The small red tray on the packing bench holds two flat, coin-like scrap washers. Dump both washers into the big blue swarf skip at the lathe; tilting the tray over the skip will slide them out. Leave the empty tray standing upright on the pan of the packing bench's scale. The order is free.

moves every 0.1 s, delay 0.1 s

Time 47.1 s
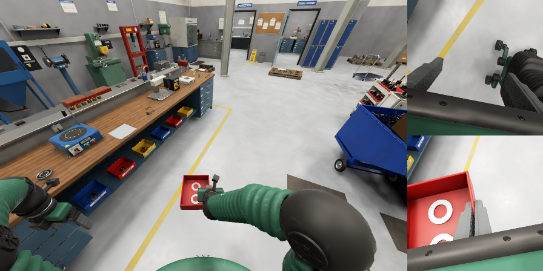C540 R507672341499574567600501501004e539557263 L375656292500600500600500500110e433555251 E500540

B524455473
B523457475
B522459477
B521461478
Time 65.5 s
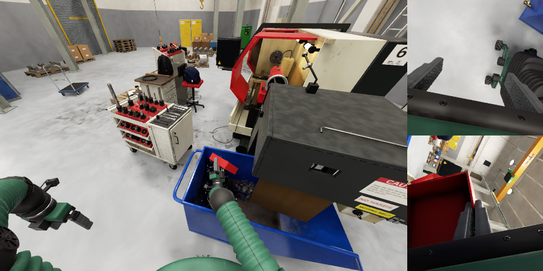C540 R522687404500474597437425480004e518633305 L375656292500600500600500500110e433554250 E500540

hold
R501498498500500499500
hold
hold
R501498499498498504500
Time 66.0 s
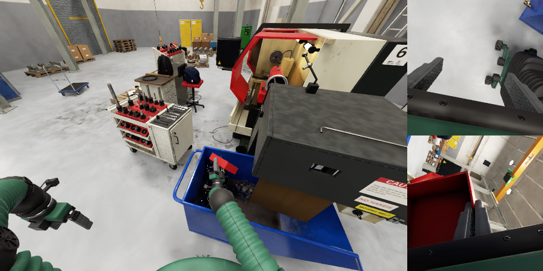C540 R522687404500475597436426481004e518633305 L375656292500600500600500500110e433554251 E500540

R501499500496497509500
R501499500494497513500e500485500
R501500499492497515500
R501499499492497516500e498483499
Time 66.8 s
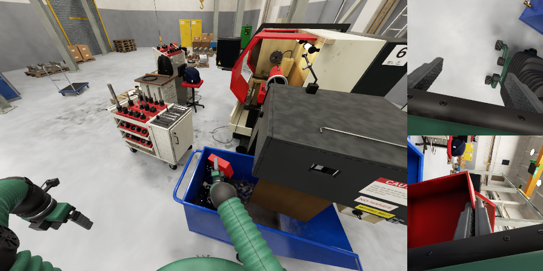C540 R522689404500492600468405493004e518622305 L375657292500600500600500500110e433555251 E500540

R502500499492500516500
R502500499492501517500
R501500499492501517500
R501499499492501516500
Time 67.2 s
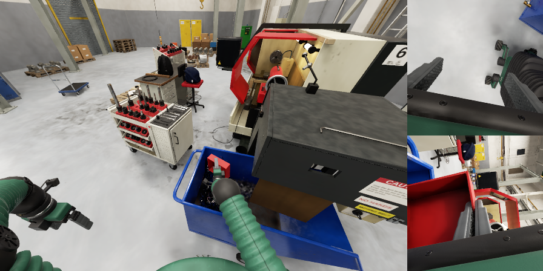C540 R522690404500504600493400504004e520615305 L375657292500600500600500500110e433555251 E500540

R501500498492501516500
R501500497492502517500
R500499496492503516500
R500497494492503516500
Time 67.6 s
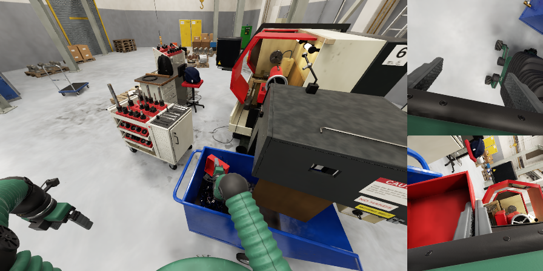C540 R522691404499517599518403516004e525608305 L375657292500600500600500500110e433555251 E500540

R499497490492504516500
R499496486492504516500
R499495484492505516500e508480494
R498494481492505516500
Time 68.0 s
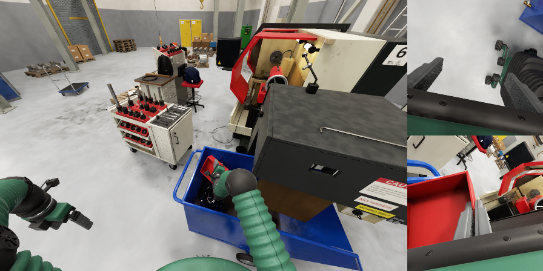C540 R521691400500528596541413526004e530599304 L375657292500600500600500500110e433555251 E500540

R497494478492506516500
R496493475492506516500
R495492472492507515500
R495490469491507515500
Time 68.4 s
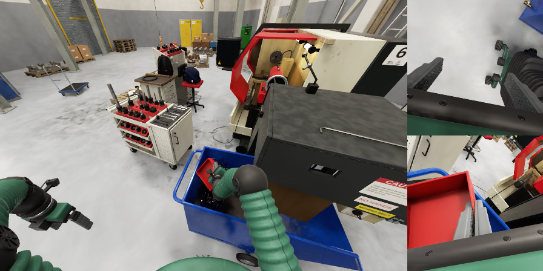C540 R519689392499539592563428531004e534590300 L375657292500600500600500500110e433555251 E500540

R495489468491508515500
R495489466492508515500
R494489463492509515500
R493488462492509515500
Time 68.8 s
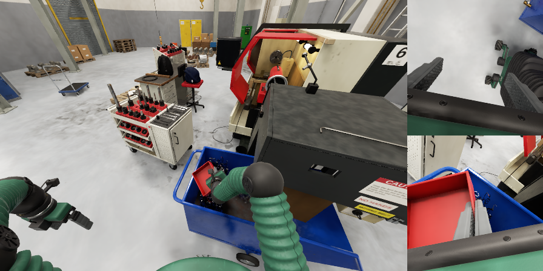C540 R517685378499550586580448531004e537579294 L375657292500600500600500500110e433555251 E500540

R493487461492510514500
R493487459491510513500
R492486458491510513500
R491486457491511514500
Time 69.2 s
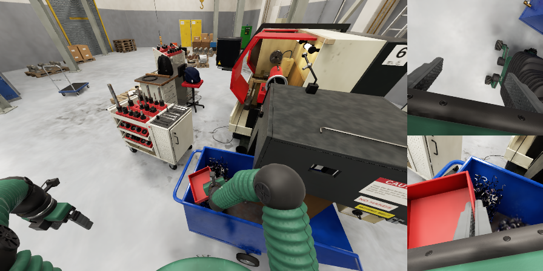C540 R513680362500560580592469524004e539569284 L375657293500600500600500500110e433555251 E500540

R491486457492511513500
R492486459492511512500
R493487462492511511500
R494489469494509509500
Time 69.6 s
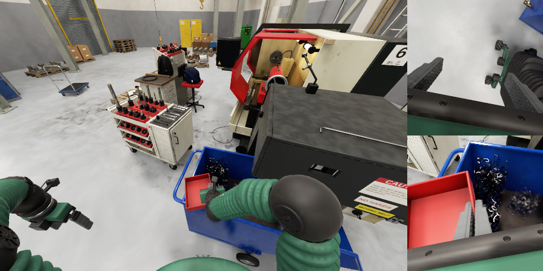C540 R510675345499569572599489511004e540560270 L375657293500600500600500500110e433555251 E500540

R495491476496507507500
R498494487497505505500
hold
hold
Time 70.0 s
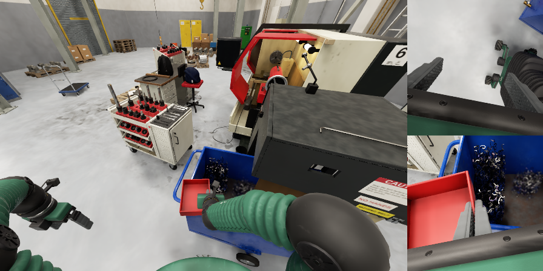C540 R507672335500574567600500501004e540556261 L375657293500600500600500500110e433555252 E500540

hold
hold
B500499500
B499497498
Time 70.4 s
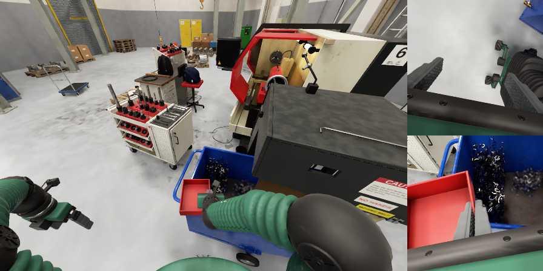C540 R507672335500574567600500500004e540556261 L375657293500600500600500500110e433555251 E500540

B496493496
R502498498500500502500 B494489494
B493486492
B491483490
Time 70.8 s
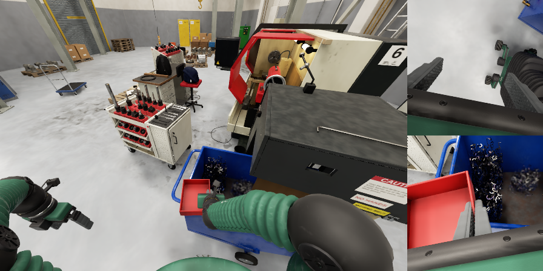C540 R508672335500574567600500500004e542556260 L376657293500600500600500500110e435554251 E500540

B488479488
B486476486
B485473485
B483470483
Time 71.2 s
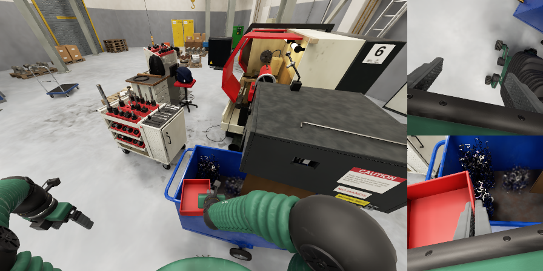C540 R508672335499574567600501500004e542556260 L376657293500600500600500500110e435554250 E500540

B481466481
B480463479
B478461477
B476458476
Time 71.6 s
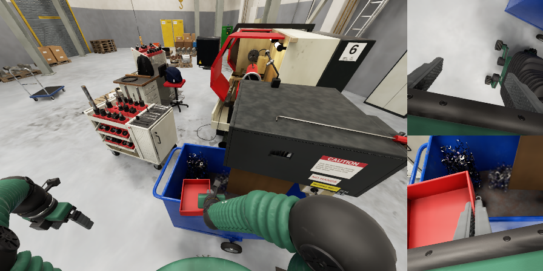C540 R508672335499574567600501500004e542556260 L376657293500600500600500500110e435554251 E500540

B475455474
B474453473
B472451472
B470448470
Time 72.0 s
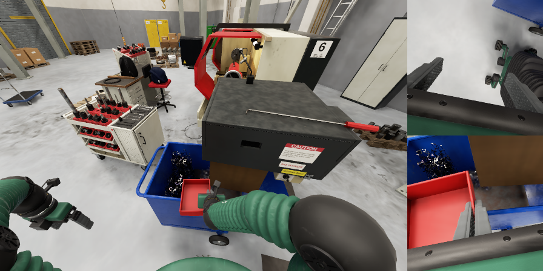C540 R508672335499574567600501500004e541556260 L376657293500600500600500500110e434554251 E500540

B469446469
B468444468
B467443467
B466441466
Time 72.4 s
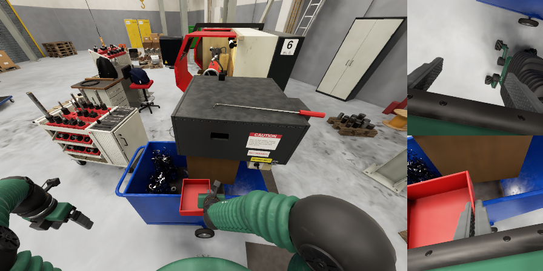C540 R508672335499574567600501500004e541556260 L376657293500600500600500500110e434554251 E500540

B465440465
B465439465
R501498498 B464438464
B463436463
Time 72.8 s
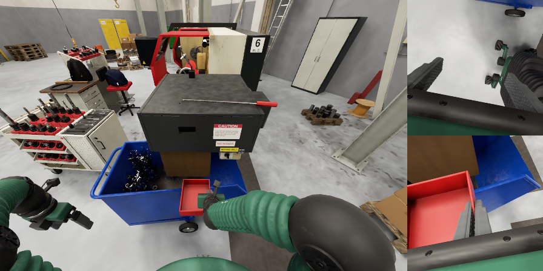C540 R507672335499574567600501500004e541556260 L376657293500600500600500500110e433555251 E500540

B463435463
B463435463
R508502505500500501500 B462436463
B463435463
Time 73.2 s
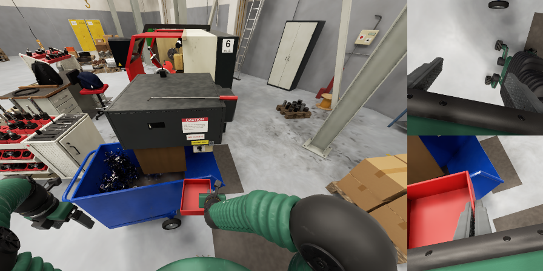C539 R510672337499574567600501500004e545556263 L378657294500600500600500500110e438555253 E500540

B463436463
B463437463
B463437463
B463437463
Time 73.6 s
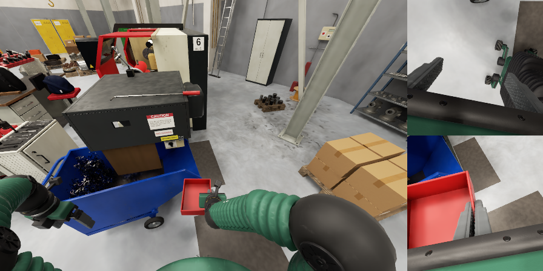C540 R509672336499574567600501500004e542556263 L377656294500600500600500500110e435555252 E500540

B464438464
B465439465
B465440465
B466441466
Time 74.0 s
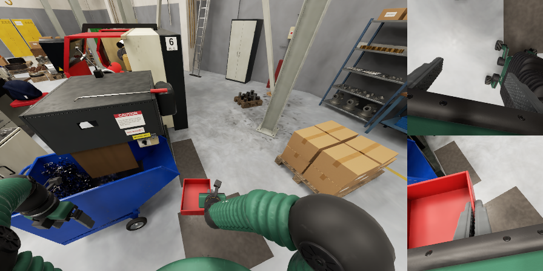C539 R509672336499574567600501501004e543556263 L377657294500600500600500500110e436555253 E500540

B468443467
B469443466
B470446469
B471449471
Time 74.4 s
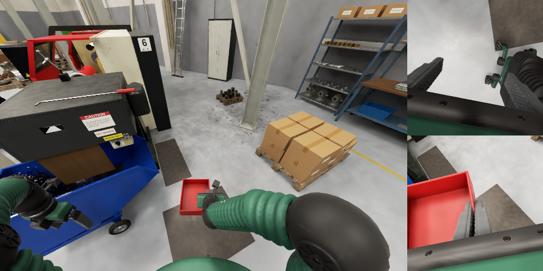C539 R505672337498574567600502501004e536556264 L374656294499600500600501500110e429555254 E500540

B472452473
B473455474
B475457475
B477459476
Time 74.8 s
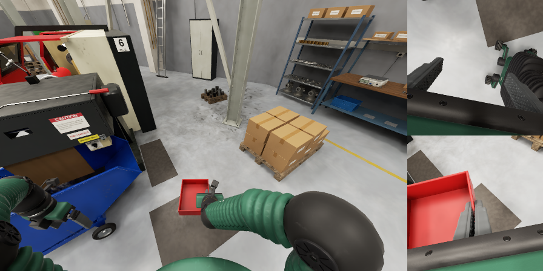C540 R505672336499574567600501501004e537557264 L373656294500600500600500500110e429556254 E500540

B478461479
B480464480
B482467481
B483470482
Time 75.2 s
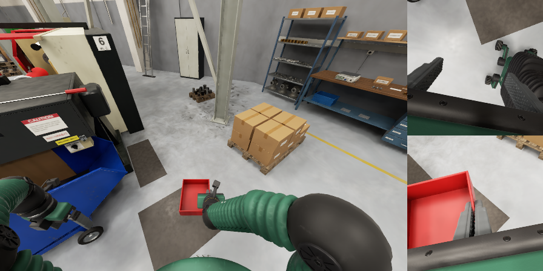C540 R507672335499574567600501500004e540556261 L375657293500600500600500500110e433555251 E500540

B485473485
B487477487
B489480488
B491483490
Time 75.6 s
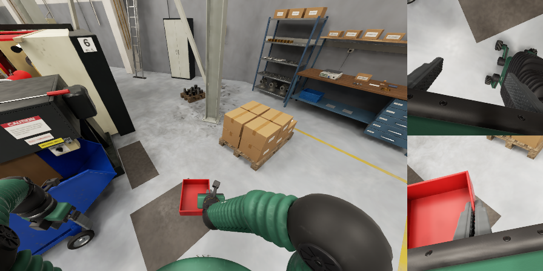C540 R507672335499574567600501501004e539556261 L375656293500600500600500500110e432555252 E500540

B493487493
B495491495
B497494496
hold
